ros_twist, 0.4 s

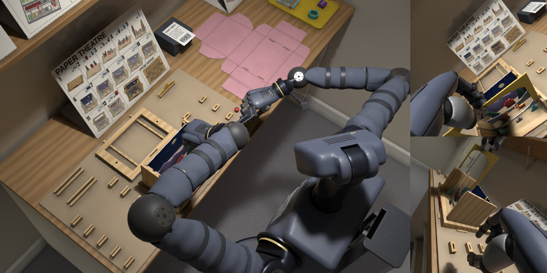R 400 -261 946, 20 37 -91, 44 79 42, 17, tips 14 24 124, 15 69 126, 6 43 74, -10 40 66, -21 39 60. L 424 2 1104, 6 1 -100, -99 9 -6, 0, tips 15 -40 124, 24 -54 125, 6 -52 126, -10 -43 56, -22 -42 51. Base. Camera 83 539 2194, 27 -45 -85, -80 -60 7

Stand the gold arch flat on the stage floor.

right_twist: {linear: {x: 0.000, y: 0.000, z: 0.000}, angular: {x: 0.00, y: 0.00, z: 0.00}}
right_gripper: {position: 0.017}
right_thumb: {thumb_x: 0.000, thumb_y: 0.000, thumb_z: 0.000}
right_index: {index_x: 0.000, index_y: 0.000, index_z: 0.000}
right_middle: {middle_x: 0.000, middle_y: 0.000, middle_z: 0.000}
right_ring: {ring_x: 0.000, ring_y: 0.000, ring_z: 0.000}
right_little: {little_x: 0.000, little_y: 0.000, little_z: 0.000}
left_twist: {linear: {x: 0.000, y: -0.010, z: -0.015}, angular: {x: -0.01, y: 0.00, z: 0.00}}
left_gripper: {position: 0.000}
left_thumb: {thumb_x: 0.000, thumb_y: 0.000, thumb_z: 0.000}
left_index: {index_x: 0.000, index_y: 0.000, index_z: 0.000}
left_middle: {middle_x: 0.000, middle_y: 0.000, middle_z: 0.000}
left_ring: {ring_x: 0.000, ring_y: 0.000, ring_z: 0.000}
left_little: {little_x: 0.000, little_y: 0.000, little_z: 0.000}
cmd_vel: {linear: {x: 0.000, y: 0.000}, angular: {z: 0.000}}
